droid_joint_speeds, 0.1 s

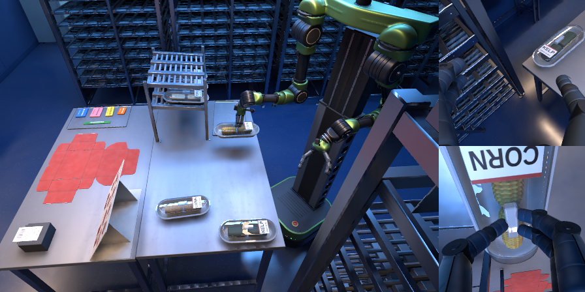R joints 12 -11 114 -37 -101 -78, 396 -348 196, 21 -1 -98, 46 88 9, 9, tips 0 -13 143, 12 13 145, -12 14 146. L joints -6 -43 140 11 -45 81, 380 247 324, 73 46 -51, 32 -88 -34, 116, tips 0 68 146, 12 -66 147, -12 -66 147. Torso joints 833. Base. Camera 1218 717 1289, -39 -61 -69, -84 54 0

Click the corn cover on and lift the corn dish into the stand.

[0.04, -0.02, 0.02, 0.00, 0.02, -0.03, 1.00, 0.000, 0.000, 0.000, 0.000, 0.000, 0.000, 0.000, 0.000, 0.000, 0.00, 0.00, 0.00, 0.00, 0.00, 0.00, 0.08, 0.000, 0.000, 0.000, 0.000, 0.000, 0.000, 0.000, 0.000, 0.000, 0.000, 0.000, 0.000, 0.00]
